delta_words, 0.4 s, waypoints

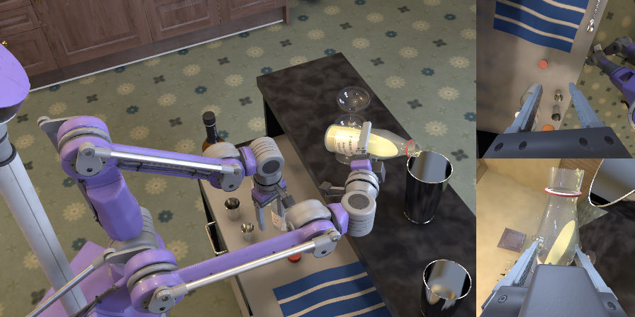R 215 923 893, 27 11 96, 25 95 -18, 67. L -27 1153 854, 0 100 0, -78 0 -63, 54. Camera 1357, -7 73 68, 100 10 0

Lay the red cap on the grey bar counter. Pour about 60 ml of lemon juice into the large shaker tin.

R up 1 tipaway 0 close 10 L right 0
